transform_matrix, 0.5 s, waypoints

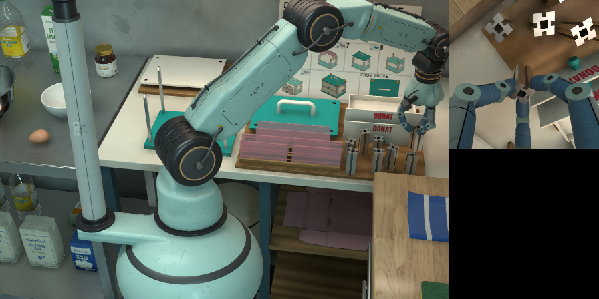R 335 -522 115, 0 0 -100, 89 45 0, 20, tips 0 -16 144, 17 7 145, -17 8 145. Base. Camera -1046 -285 1088, 77 16 -61, 17 -98 -3
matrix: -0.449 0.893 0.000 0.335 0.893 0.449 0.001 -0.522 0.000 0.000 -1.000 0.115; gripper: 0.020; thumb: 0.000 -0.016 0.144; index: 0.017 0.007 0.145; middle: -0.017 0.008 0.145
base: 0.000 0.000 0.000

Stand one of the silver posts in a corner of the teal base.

matrix: -0.435 0.900 0.001 0.335 0.900 0.435 -0.001 -0.502 -0.002 0.001 -1.000 0.188; gripper: 0.005; thumb: 0.000 -0.004 0.138; index: -0.005 -0.002 0.132; middle: 0.006 -0.002 0.131
